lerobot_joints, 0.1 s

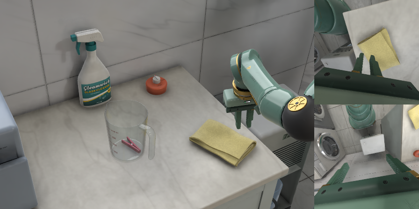R joints 123 12 -99 99 -93 100 -127, 377 6 1205, 0 0 -100, 0 100 0, 110. L joints -39 61 19 124 91 -92 24, 243 417 895, 2 -12 -99, 39 91 -11, 19. Torso joints 408. Camera -478 1116 1750, 67 -39 -63, -49 -87 1
{"right_j1.pos": 123.1, "right_j2.pos": 11.7, "right_j3.pos": -99.4, "right_j4.pos": 99.5, "right_j5.pos": -92.8, "right_j6.pos": 99.9, "right_j7.pos": -127.0, "right_grip.pos": 100, "left_j1.pos": -38.9, "left_j2.pos": 60.6, "left_j3.pos": 19.2, "left_j4.pos": 123.5, "left_j5.pos": 90.8, "left_j6.pos": -92.4, "left_j7.pos": 23.9, "left_grip.pos": 17, "t1.pos": 408.3}

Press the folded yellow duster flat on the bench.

{"right_j1.pos": 123.1, "right_j2.pos": 11.7, "right_j3.pos": -99.4, "right_j4.pos": 99.5, "right_j5.pos": -92.8, "right_j6.pos": 99.8, "right_j7.pos": -127.0, "right_grip.pos": 100, "left_j1.pos": -36.9, "left_j2.pos": 61.6, "left_j3.pos": 15.7, "left_j4.pos": 124.3, "left_j5.pos": 88.7, "left_j6.pos": -91.9, "left_j7.pos": 18.0, "left_grip.pos": 21, "t1.pos": 408.3}
